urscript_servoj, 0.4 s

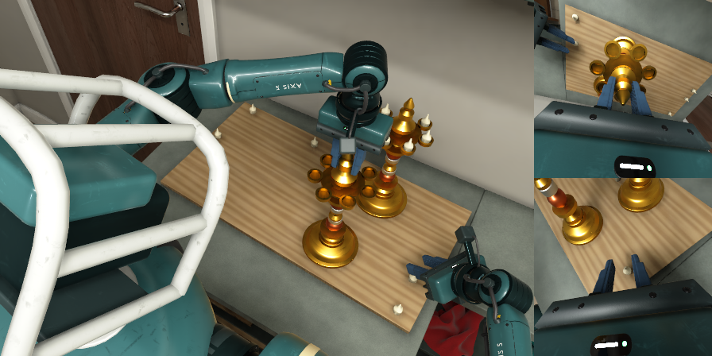R joints 29 61 -34 94 -82 58 -51, 503 -281 78, 35 62 -71, 87 -49 0, 30. L joints 100 -9 -80 55 -87 103 -112, 491 -93 285, 0 0 -100, -5 100 0, 27. Torso joints 414. Base. Camera -52 -268 927, 53 33 -78, 53 -85 0
servoj([0.4990, 1.0582, -0.5951, 1.6420, -1.4352, 1.0037, -0.8846]) # right
rq_move(185) # right
servoj([1.7456, -0.1501, -1.3892, 0.9627, -1.5178, 1.7953, -1.9599]) # left
rq_move(192) # left
set_torso([0.414])
set_base([0.000, 0.000, 0.0000])

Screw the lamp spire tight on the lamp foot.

servoj([0.4981, 1.0592, -0.5946, 1.6433, -1.4348, 1.0031, -0.8846]) # right
servoj([1.7421, -0.1501, -1.3832, 0.9666, -1.5227, 1.7972, -2.8161]) # left
rq_move(158) # left
